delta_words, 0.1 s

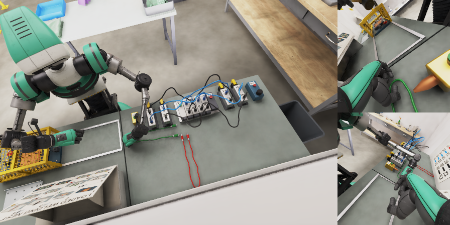R -576 795 287, -9 97 25, 94 0 34, 11, tips 17 28 106, 17 66 108, 6 43 74, -10 40 66, -21 39 59. L -332 996 315, -1 100 5, 98 0 21, 11, tips 17 -28 106, 17 -66 108, 6 -43 74, -10 -40 66, -21 -39 60. Base. Camera 992, -8 89 45, 100 9 0

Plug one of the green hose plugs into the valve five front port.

R right 0 close 1t500500500i499500500m500500500r500500500l500500499 L right 0 tipaway 0 open 1t500500501i500500500m500500500r500500500l500499499 B500500500
